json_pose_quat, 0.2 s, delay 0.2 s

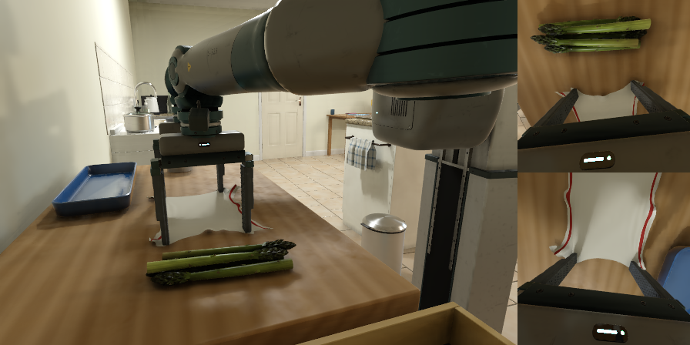R 628 7 13, 0 1 -100, 98 20 0, 127. L 578 248 13, 0 -1 -100, 98 20 0, 127. Base. Camera 539 742 235, -10 -96 -24, -99 11 -2
{"right": {"position": [0.628, 0.007, 0.013], "rotation": [0.004, -0.633, -0.774, -0.004], "gripper": 0.127}, "left": {"position": [0.578, 0.248, 0.013], "rotation": [0.003, 0.633, 0.775, -0.002], "gripper": 0.127}, "base": [0.000, 0.000, 0.000]}

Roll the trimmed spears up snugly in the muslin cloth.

{"right": {"position": [0.629, 0.000, 0.004], "rotation": [-0.001, -0.632, -0.775, 0.000], "gripper": 0.128}, "left": {"position": [0.577, 0.254, 0.004], "rotation": [-0.001, 0.633, 0.774, 0.004], "gripper": 0.128}}
